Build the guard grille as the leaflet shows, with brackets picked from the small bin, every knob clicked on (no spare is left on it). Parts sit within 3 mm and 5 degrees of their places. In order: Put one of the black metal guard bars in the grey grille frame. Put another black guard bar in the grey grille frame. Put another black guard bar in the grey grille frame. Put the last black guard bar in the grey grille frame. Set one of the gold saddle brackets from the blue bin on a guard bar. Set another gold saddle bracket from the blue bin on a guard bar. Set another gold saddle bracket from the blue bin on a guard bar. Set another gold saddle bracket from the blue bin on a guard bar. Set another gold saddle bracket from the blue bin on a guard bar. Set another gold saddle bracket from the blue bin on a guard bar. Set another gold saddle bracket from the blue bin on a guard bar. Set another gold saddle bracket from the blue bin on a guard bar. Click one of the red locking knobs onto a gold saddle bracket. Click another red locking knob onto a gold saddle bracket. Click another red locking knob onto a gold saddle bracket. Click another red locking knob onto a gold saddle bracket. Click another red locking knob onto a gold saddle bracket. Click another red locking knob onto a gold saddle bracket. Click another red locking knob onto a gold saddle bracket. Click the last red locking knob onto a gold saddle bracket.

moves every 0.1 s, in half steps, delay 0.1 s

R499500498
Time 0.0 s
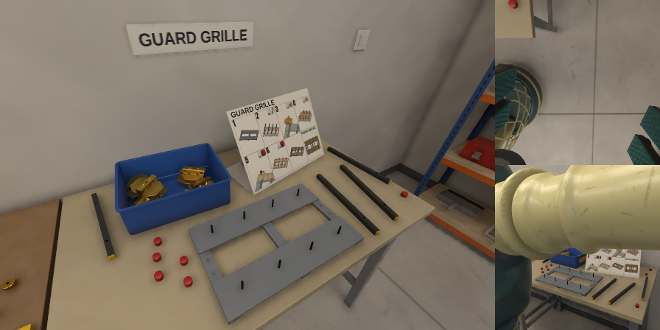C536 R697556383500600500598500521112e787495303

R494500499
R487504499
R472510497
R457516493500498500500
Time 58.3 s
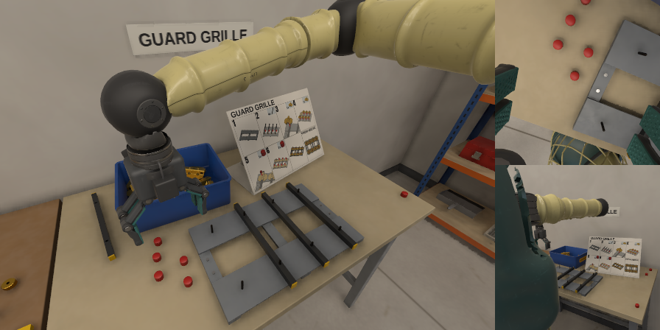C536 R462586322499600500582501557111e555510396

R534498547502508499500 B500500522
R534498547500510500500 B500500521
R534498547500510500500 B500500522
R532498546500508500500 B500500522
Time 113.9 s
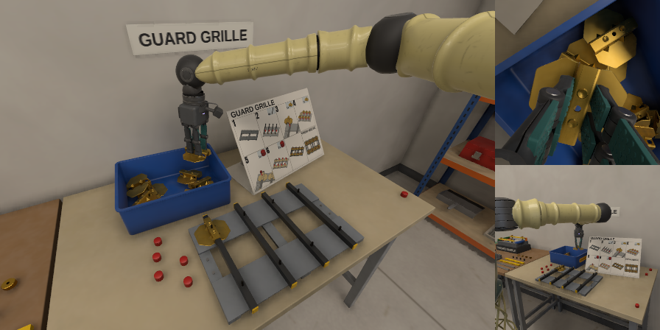C536 R463596403495600496456494410020e581516383

R565498428501536497500e573500498
R565498431501536494500
R561498433499536496500
R560500432499536496500
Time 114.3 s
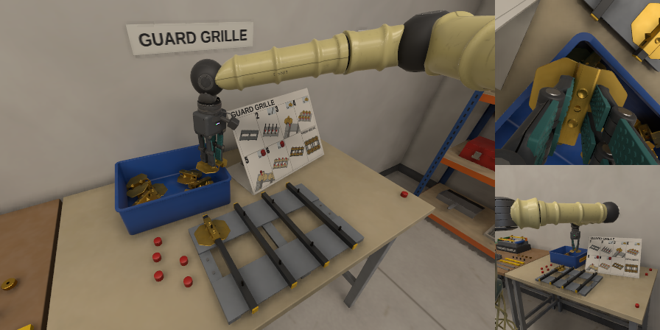C536 R476596389497600498433496426020e596515382

R562502430501536494500
R561514433501530494500
R556528439501524497500
R552544444499518498500
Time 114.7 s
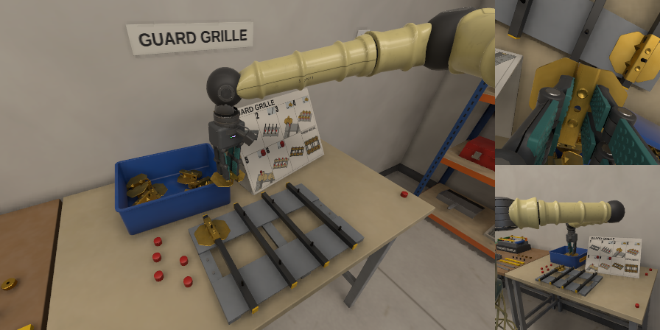C536 R489599375499600500418499443020e607514380

R546552450499514498500
R536558457499512498500
R526560466501510497500
R516560480
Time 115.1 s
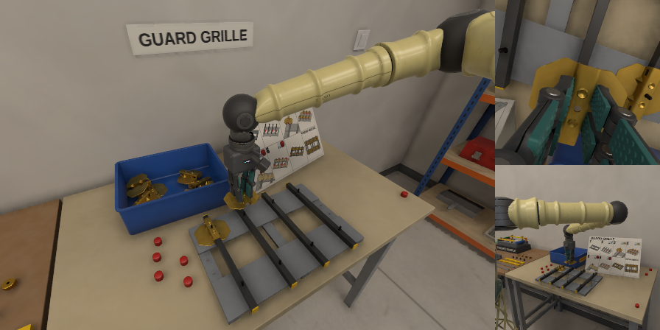C536 R498613365501600500413501451020e610516380

R504554492
R502540496
R499522498
R499508498
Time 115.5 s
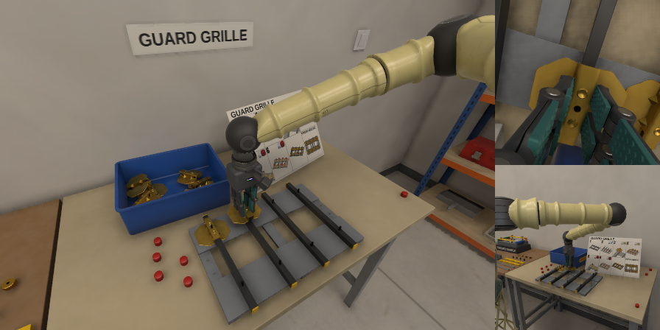C536 R498621365501600500413501451020e608517380

hold
hold
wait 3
R501498497
R502500496
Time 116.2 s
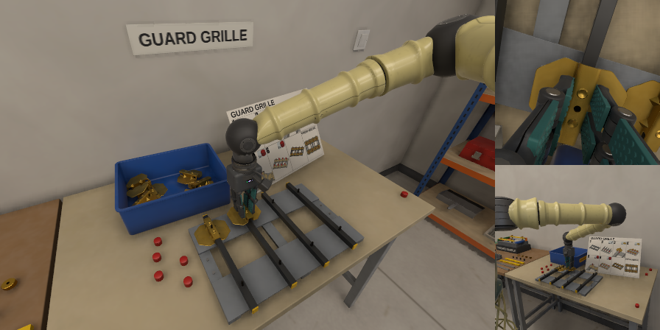C536 R498621364501600500413500451020e608517380

R502502499
R502504499
R499506498
R499508498
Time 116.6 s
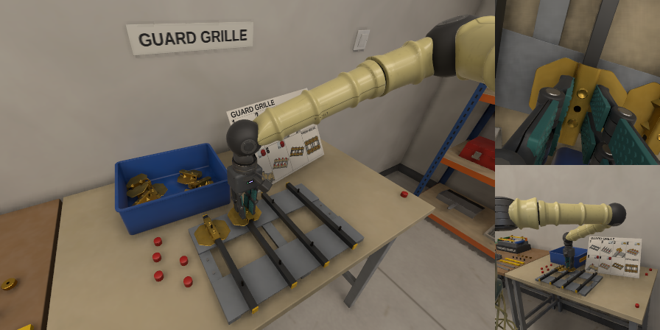C536 R498623364501600500413500451020e607518380

R499508498
R501498497
hold
hold
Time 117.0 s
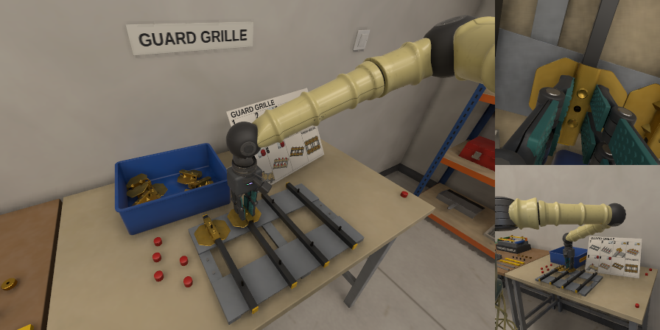C536 R498623364501600500413500451020e607518380

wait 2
R500498500
hold
R500500500
R499504498
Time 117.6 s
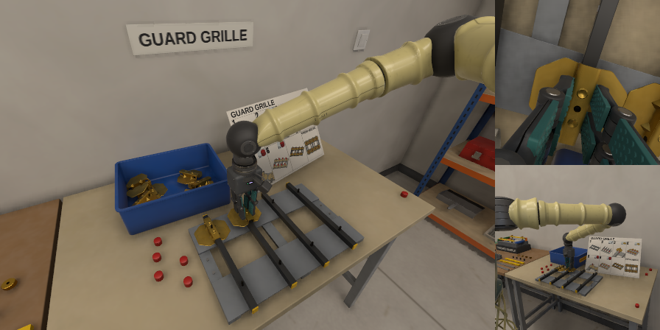C536 R498623364501600500413500451020e607518380

R501506497
R501504497
R499504498
R499504498
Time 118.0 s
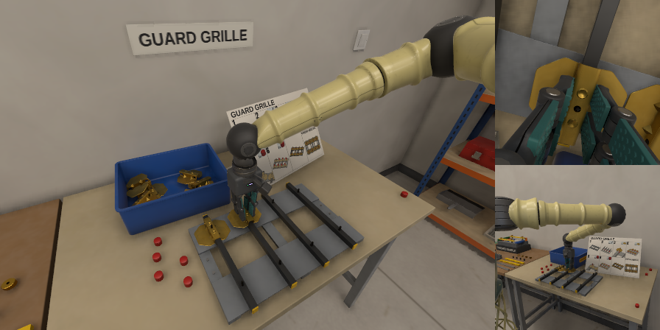C536 R498624364501600500413501451020e607518380

R500504500
R500504500
R501504497
R501504497
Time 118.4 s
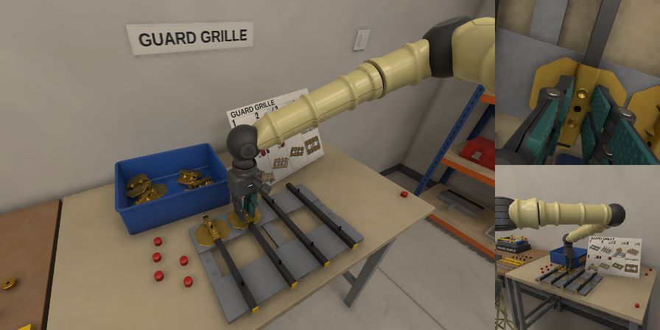C536 R498626365501600500413500451020e606518380

R499504498
R499504498
R501504497
R502504499
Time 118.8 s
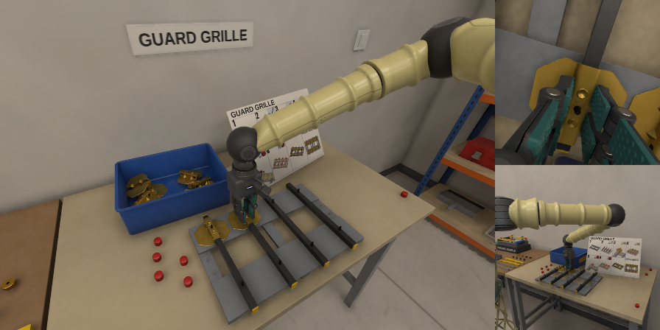C536 R498627364501600500413501451020e606519380

R500504500
R499504498
hold
hold
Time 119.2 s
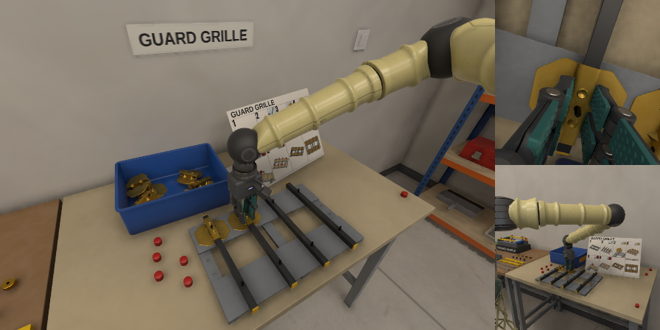C536 R498627364500600501413501451020e606519380

R500506500
R502504499
R501504497
hold
hold
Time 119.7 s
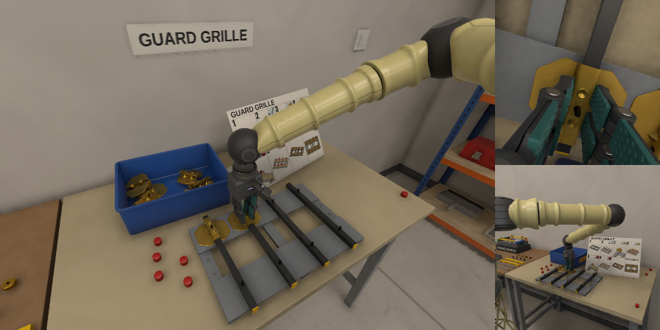C536 R498627364500600501413500451020e606519380

R498506497
R497504499
hold
R500506500
R503504501
R504504502
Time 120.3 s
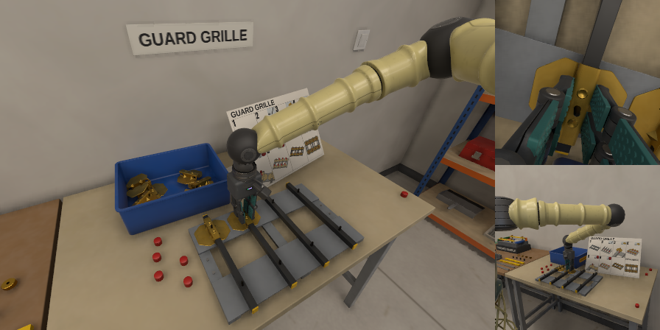C536 R498627364500600501413500451020e606519380

hold
R506506501
R506506498
R506504498
hold
R505506497
R506506494
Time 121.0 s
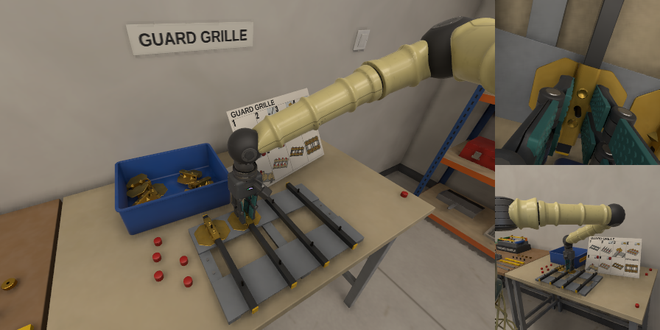C536 R498627364500600500413500451020e606518380

R504506495
hold
R503504493
R500506493
hold
R499504496
R498504497
R495504496
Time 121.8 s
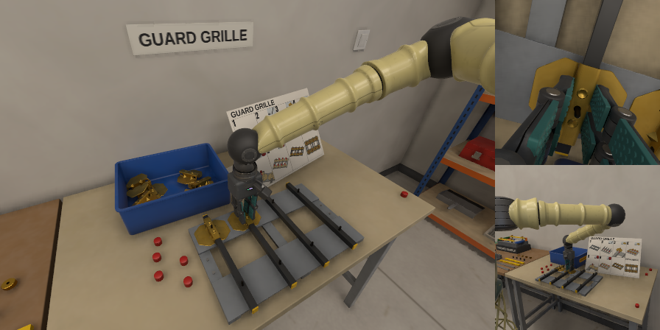C536 R498627364500600500413500451020e606518380

R497504499
R498506501
R497504502
R498504504
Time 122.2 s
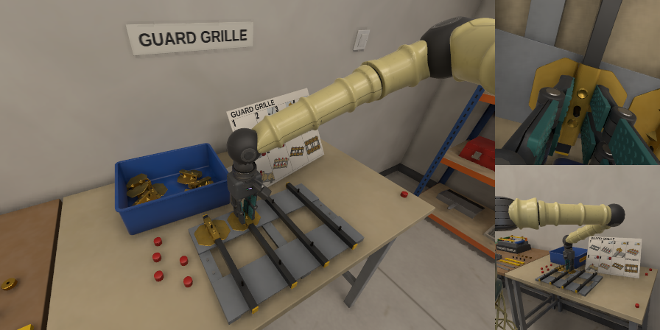C536 R498627364500600500413500451020e605519380

R501504504
R503504505500502500500
hold
R503506505
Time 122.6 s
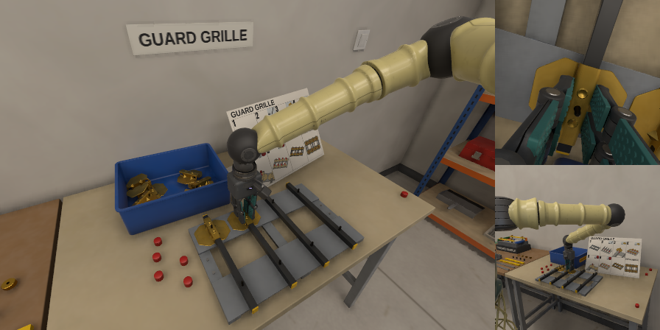C536 R498627365500600500413500451020e606518380

hold
R507504503
R506506501
R506506501
R507506500
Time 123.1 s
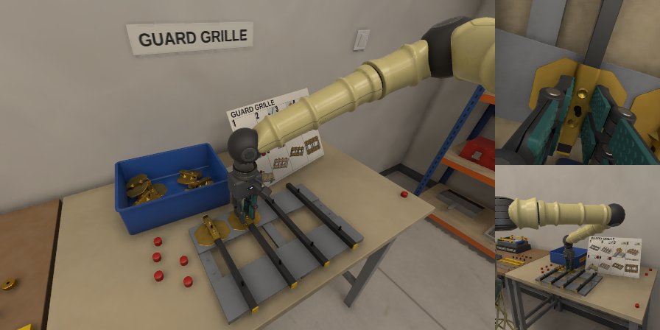C536 R498627365500600500413500451020e606518380

R508506497
R507506496
hold
R506506494
R504506495
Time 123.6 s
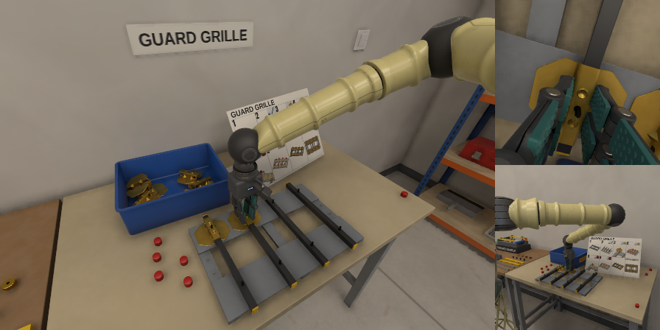C536 R498627364500600500412500452020e606518380

R503504493
R501506494
R499506498500498500500
R497504499
R498504501
R498504501
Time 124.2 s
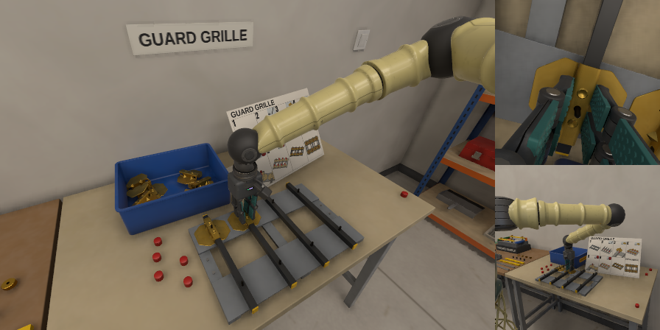C536 R498627364500600500413500451020e606518380

R498506501
R500504500
R501504502
hold
R502504503
hold
R505506504
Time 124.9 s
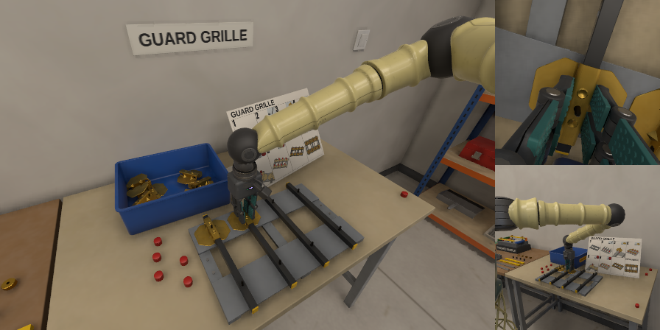C536 R498627365500600500413500451020e606518380

R504506502
R504504502500504500500
R505504504
R505506504
R507506503499496498500
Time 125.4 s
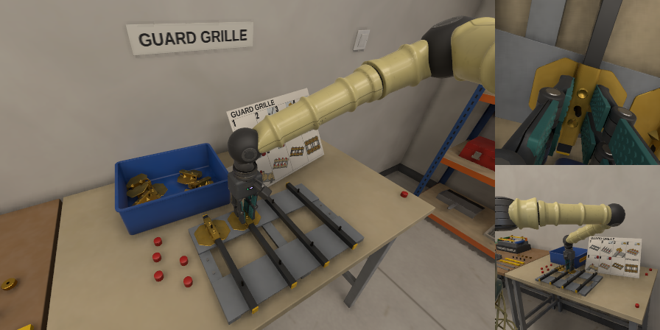C536 R498627365500600500412500452020e606518380

R507506503499494498500
R506506506500498500500
R508506504500504500500
R507506503499506498500
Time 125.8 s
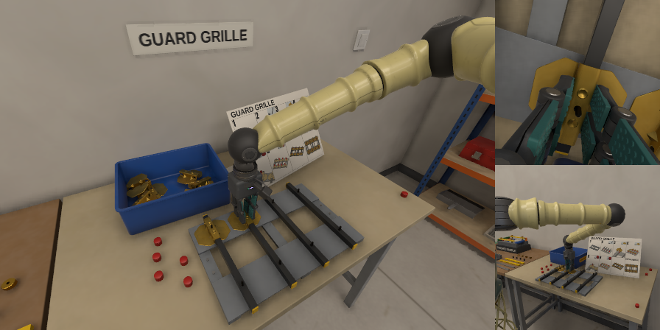C536 R498627365499600500413499451020e606518380

R503506501501506497500
R501506497
R498506497
R498506497500498500500
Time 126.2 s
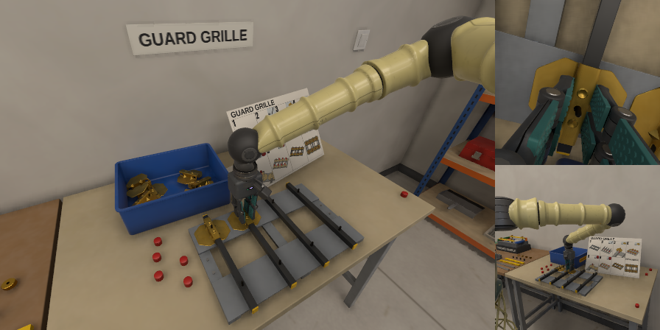C536 R498627364500600500412500453020e606518380

R498506497
R498504497500496500500
R496504498
R500504500500500500500
